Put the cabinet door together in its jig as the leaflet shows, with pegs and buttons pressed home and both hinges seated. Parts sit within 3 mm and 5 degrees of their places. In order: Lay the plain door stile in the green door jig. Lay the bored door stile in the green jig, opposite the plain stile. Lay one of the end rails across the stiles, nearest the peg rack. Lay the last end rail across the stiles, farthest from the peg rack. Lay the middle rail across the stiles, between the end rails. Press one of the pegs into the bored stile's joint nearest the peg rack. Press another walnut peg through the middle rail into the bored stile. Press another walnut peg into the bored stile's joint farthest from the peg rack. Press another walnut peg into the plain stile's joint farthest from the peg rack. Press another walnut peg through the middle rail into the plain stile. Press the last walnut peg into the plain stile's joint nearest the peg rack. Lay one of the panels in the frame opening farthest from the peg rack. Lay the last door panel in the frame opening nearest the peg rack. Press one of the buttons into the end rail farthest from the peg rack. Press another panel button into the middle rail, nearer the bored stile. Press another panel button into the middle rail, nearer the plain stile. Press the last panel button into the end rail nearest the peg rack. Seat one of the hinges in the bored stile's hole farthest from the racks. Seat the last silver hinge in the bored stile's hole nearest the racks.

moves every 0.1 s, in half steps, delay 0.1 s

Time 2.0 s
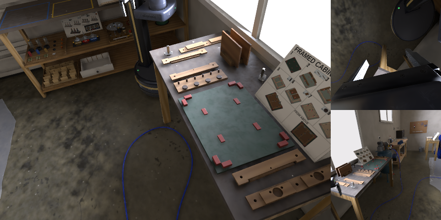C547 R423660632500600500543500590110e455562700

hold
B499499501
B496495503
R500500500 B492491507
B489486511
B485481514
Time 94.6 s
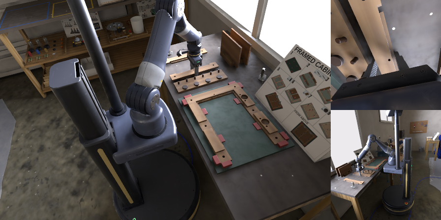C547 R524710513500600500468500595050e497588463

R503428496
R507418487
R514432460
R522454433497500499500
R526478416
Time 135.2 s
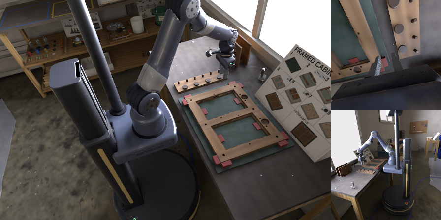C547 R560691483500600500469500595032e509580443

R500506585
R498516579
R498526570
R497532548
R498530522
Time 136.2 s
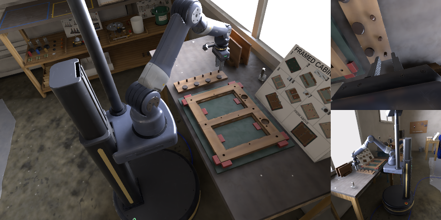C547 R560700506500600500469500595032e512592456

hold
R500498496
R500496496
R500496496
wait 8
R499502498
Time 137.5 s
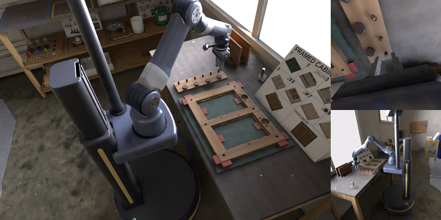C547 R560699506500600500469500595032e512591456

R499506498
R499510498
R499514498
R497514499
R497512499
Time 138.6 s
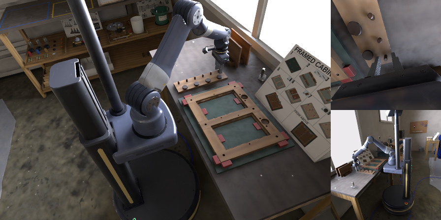C547 R559705506500600500469500595032e514594457

hold
R499498498
hold
hold
hold
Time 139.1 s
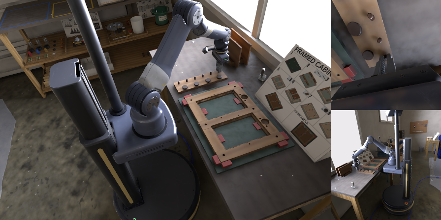C547 R559705506500600500470500595008e514594457

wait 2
R501490497
R500482496
R498472497
R499466498
R499462498
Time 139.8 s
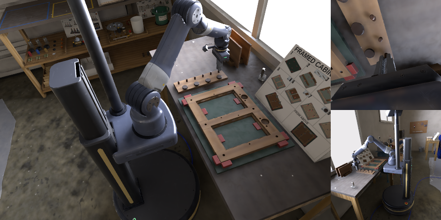C547 R560699506500600500470500595008e512591456

R498464497
R499472498
R499480498
R499490498
hold
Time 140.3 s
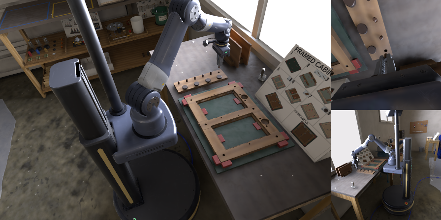C547 R559693506500600500470500595008e510589454

hold
R498498497
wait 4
R508498477
R518498455
R527496434500498500500
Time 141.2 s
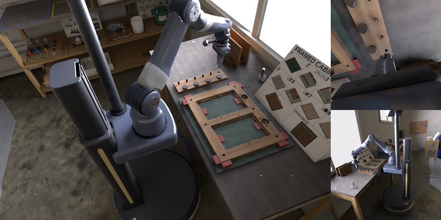C547 R561693503500600500470500595008e511587452

R532498418
R535498411
R535498411499500498500
R533502412
R532506413
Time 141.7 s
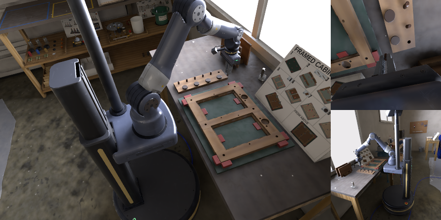C547 R570693481500600500469500595008e515583440

R524512432
R516514454
R506510478
hold
hold
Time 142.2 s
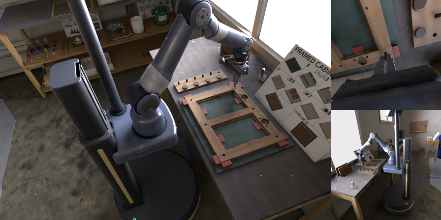C547 R574696469501600500469500595008e518583436

hold
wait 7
R501500497
R501504497
R501506497
R501506497
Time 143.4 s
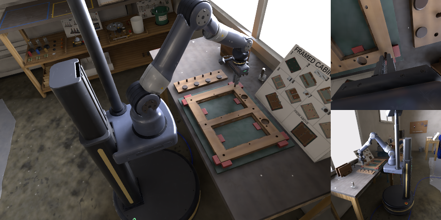C547 R575697469500600500469500595008e518584436

R501506497
R499506498
R499504498
R499506498
R499508498501500502500
R499498498500500500500
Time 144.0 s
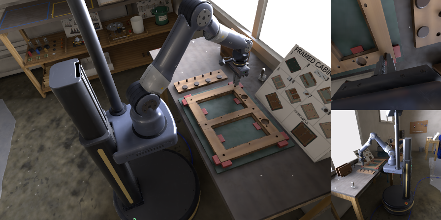C547 R575698468501600500469500595008e519584436

hold
hold
hold
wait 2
R499500498501500502500
R497500499
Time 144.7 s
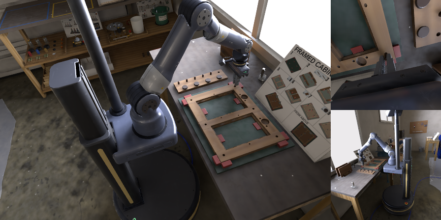C547 R575698468500600500469500595008e519584436

R496502500501502502500
R497504499
R499504498
R499502498
R499502498
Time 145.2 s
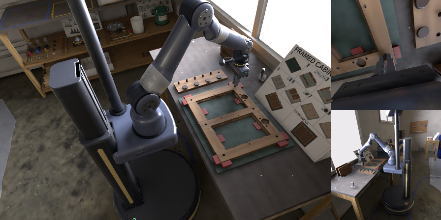C547 R575699468499600500470500595008e520585437

R499504498
R500504500
R500504500
R499504498
R501504497
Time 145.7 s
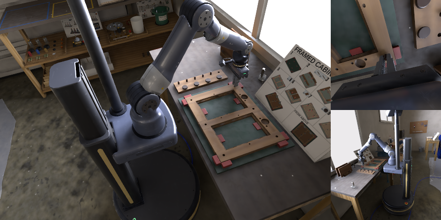C547 R574700469499600500470500595008e520585437

R501504497
hold
R499502498
R499504498
R501506497
R501506497
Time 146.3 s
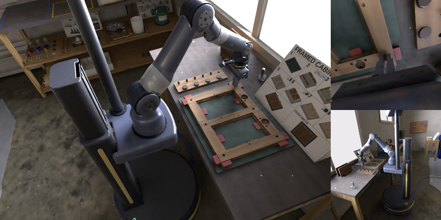C547 R574701468499600500470499595008e521586437

R499508498
R499498498
hold
hold
hold
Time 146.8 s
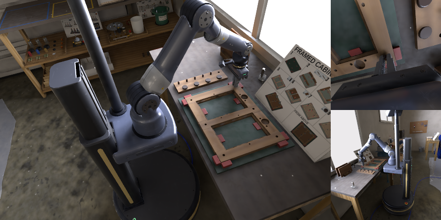C547 R574701468499600500470500595008e520586437

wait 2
R499500498
R499506498
R499512498
R499518498
R499520498
R499522498
R499522498
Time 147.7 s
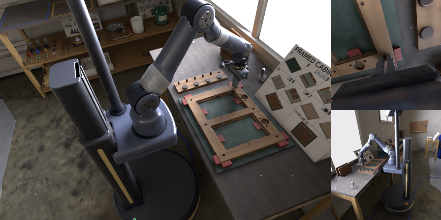C547 R574703468500600500470500595008e521587438

R499524498
R499526498
R499528498
hold
R499530498
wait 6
R502512499
R499520498
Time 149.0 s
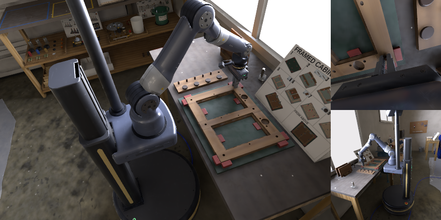C547 R574703468499600500470500595008e521587438

R499522498
hold
hold
R501518497
R501516497
R501512497
R501508497
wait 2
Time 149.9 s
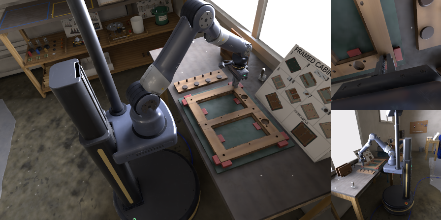C547 R574703468499600500470500595008e521587438

R499506498
R499504498
hold
R499502498
hold
hold
R499502498500500500522
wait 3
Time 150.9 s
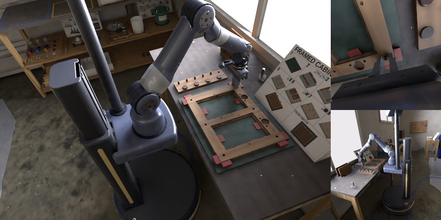C547 R575703469500600500470500595027e521587438

hold
hold
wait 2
R498482497
R497462499
R488448516
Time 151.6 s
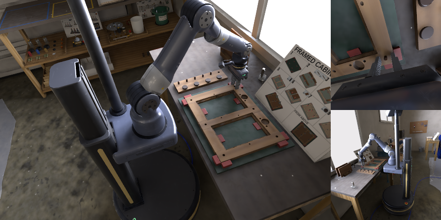C547 R575699469500600500470500595030e519585437

R472452532
R458468549
R450490558500498500500
R446500563
R446502563
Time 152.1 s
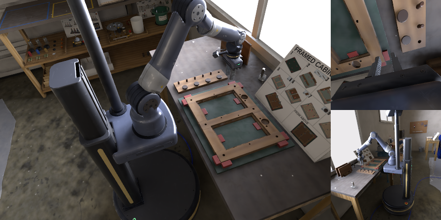C547 R565693480500600500469500595030e511581442

R446502563
R446504563
R451518560
R457532554
R470534540
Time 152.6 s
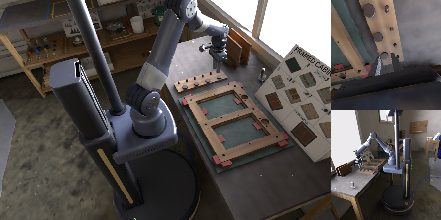C547 R551696498500600499469500595030e507584451

R480528525
R490514510
R496502500
hold
hold
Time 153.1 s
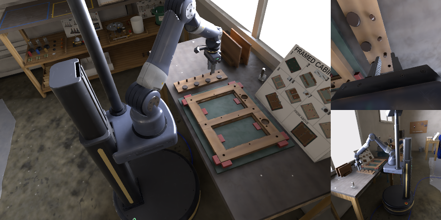C547 R548701503500600500469500595030e506586454

hold
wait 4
R499502498
R499508498
R501514497
R501514497
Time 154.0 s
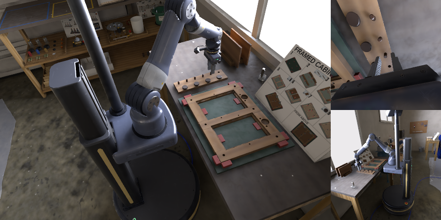C547 R548702503500600500469500595030e507587455

R501512497
R501508497
R500504496501502497500
hold
R499498498500500500500
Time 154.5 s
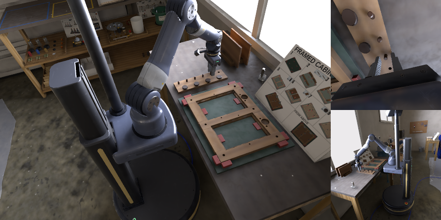C547 R548705502501600500470500595030e508588456

hold
R499498498
R499498498500500500470
hold
R499498498
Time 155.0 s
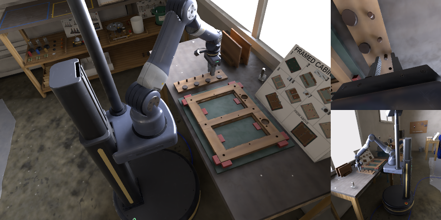C547 R548705502500600500469500595024e508588456

hold
hold
hold
hold
hold
R500476496
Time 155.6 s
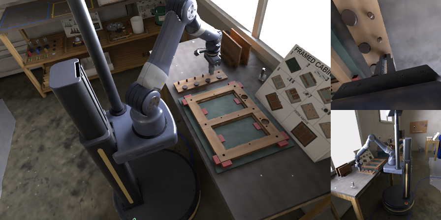C547 R548704502500600500469500595008e508588456

R502454495
R506436485
R514430472
R524452445
R536480425
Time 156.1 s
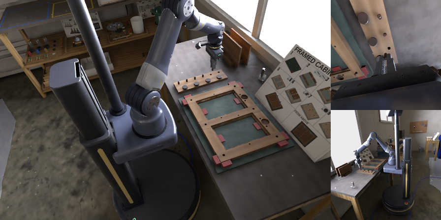C547 R551691496500600500469500595008e505580448

R542496415
R542500416502500499500
R545500417
R543498421
R543498418
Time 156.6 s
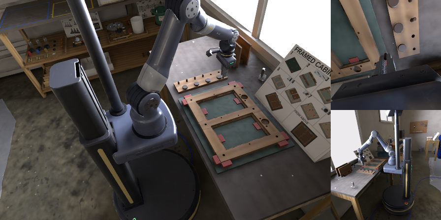C547 R564690472500600501469499595008e509577436

R543498418
R543500418
R543500418
R542500419
R542500416
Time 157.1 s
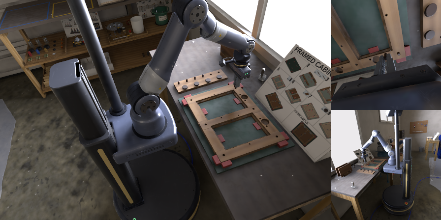C547 R576690450500600501469499595008e515577426

R542500416
R542502419
R538510426
R533520429
R526526444
